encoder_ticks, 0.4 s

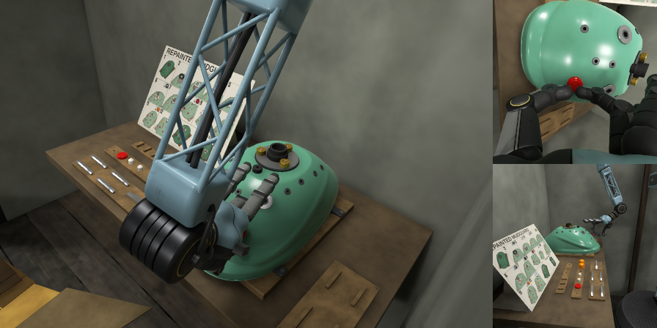R joints 30 73 -12 131 -46 -73 -8, 513 -184 132, 72 21 -66, 65 12 75, 4, tips 0 -16 158, 30 124 157, 0 11 160, -30 124 157. Torso joints 763. Base. Camera 148 -490 626, 64 52 -57, 66 -74 7
2387,2883,1915,3534,1521,1218,1962,4,0,-16,158,30,124,157,0,11,160,-30,124,157,763,0,0,2048

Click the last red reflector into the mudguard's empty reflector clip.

2378,2872,1916,3558,1535,1219,1951,20,0,-24,158,30,124,157,0,22,160,-30,124,157,763,0,0,2048
